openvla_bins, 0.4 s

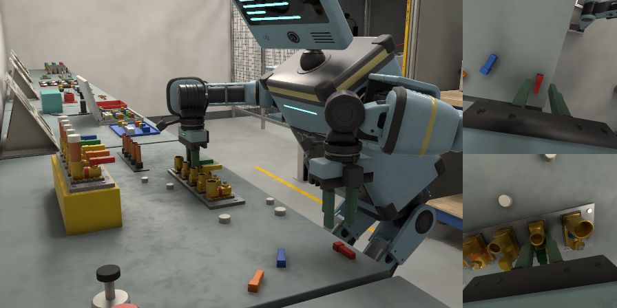R -109 45 1338, 1 97 25, -41 -23 88, 24. L 205 124 892, 1 97 25, 92 -11 37, 36. Base. Camera 408, -1 -97 -25

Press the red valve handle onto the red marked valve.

128 126 127 128 128 128 103 128 128 128 128 128 128 84 128 128 128
